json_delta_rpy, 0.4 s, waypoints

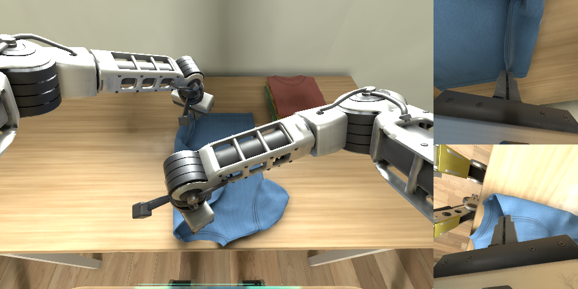R 252 62 842, 0 7 -100, 82 57 4, 2. L 576 67 843, 29 0 -96, 39 91 12, 2. Base. Head 0 54. Camera 113 0 1325, 58 0 -81, 0 -100 0

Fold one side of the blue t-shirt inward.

{"right": {"position": {"x": -2.8, "y": 8.5, "z": 5.7}, "rotation": {"roll": 0.1, "pitch": 0.3, "yaw": -2.8}, "grip": 0.00}, "left": {"position": {"x": 7.5, "y": 3.1, "z": 3.8}, "rotation": {"roll": -1.4, "pitch": -0.5, "yaw": 3.6}, "grip": 0.01}, "base": {"forward": -0.5, "left": 0.0, "turn_left": 0.0}}
